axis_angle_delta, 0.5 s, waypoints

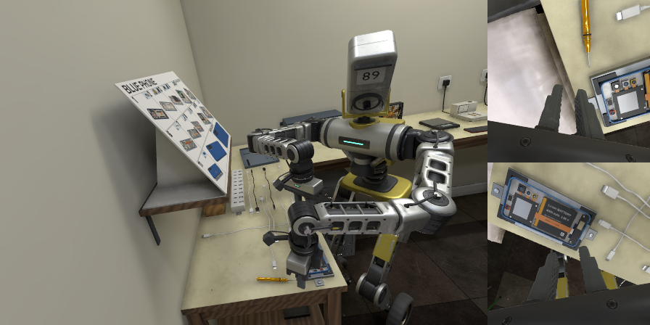R 421 12 135, 0 0 -100, 4 -100 0, 27. L 573 121 54, 1 -7 -100, -93 -36 1, 18. Base. Camera 899 425 612, -51 -75 -41, -77 62 -17

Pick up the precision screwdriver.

right position: -1.5 -1.7 2.7; rotation: 0.00 0.02 1.00 16.3; gripper: 3.0
left position: -0.4 -4.0 -1.5; rotation: 0.20 0.07 0.98 20.5; gripper: 1.4
base: 0.0 0.0 0.0
